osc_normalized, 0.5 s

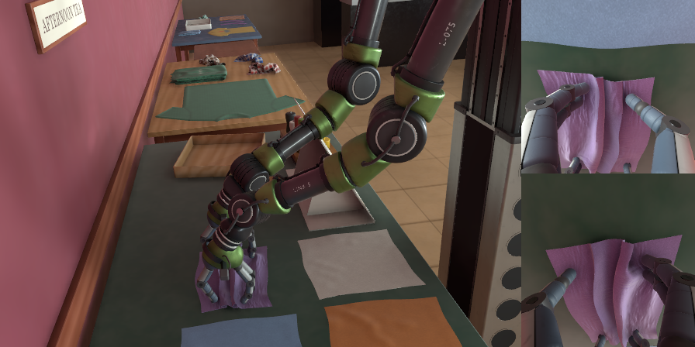R 524 -114 17, 0 1 -100, -100 9 0, 94, tips 0 -55 145, 12 54 147, -12 57 146. L 536 62 16, -1 0 -100, 100 -9 -1, 55, tips 0 34 144, 12 -34 146, -12 -43 146. Base. Camera 513 968 743, -7 -90 -42, -99 11 -7

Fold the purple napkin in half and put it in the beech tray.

[0.002, 0.000, -0.002, 0.000, 0.000, 0.000, -0.28, 0.000, 0.056, 0.003, 0.000, -0.053, 0.002, 0.000, -0.056, 0.009, 0.002, 0.000, -0.001, 0.000, 0.000, 0.000, -0.49, 0.000, 0.112, 0.003, 0.000, -0.165, -0.004, 0.000, -0.109, 0.001, 0.000, 0.000, 0.000]
